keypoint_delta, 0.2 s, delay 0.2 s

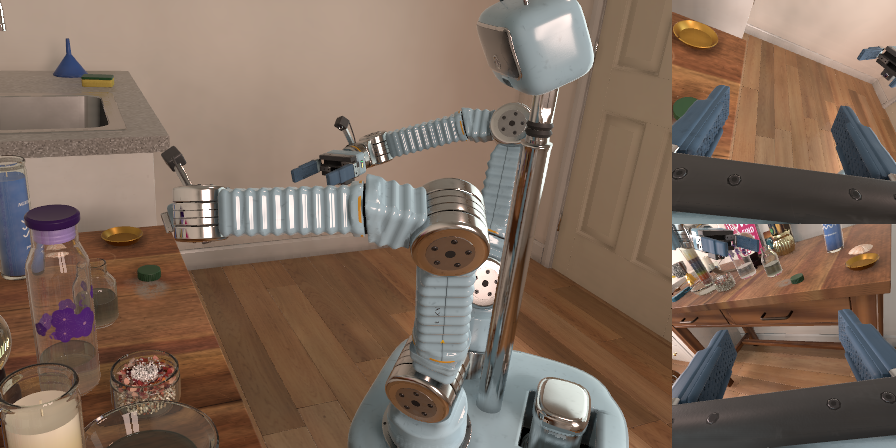R -22 412 1298, -64 12 -75, -74 16 66, 94. L -192 376 968, -16 34 93, 92 -28 26, 94. Camera 1303, 2 37 93, 100 -6 0

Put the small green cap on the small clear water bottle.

R423508395514518498504497490 L436496558490601459503585416
